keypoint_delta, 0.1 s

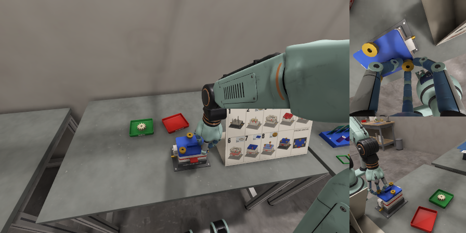R 122 490 325, 0 100 -1, 66 -1 -75, 26, tips 0 -20 146, 18 11 147, -18 10 147. Base. Camera 619, 0 70 71, 100 0 0

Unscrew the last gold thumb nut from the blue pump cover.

R500500500510500486490500513t500503500i498499499m504498499
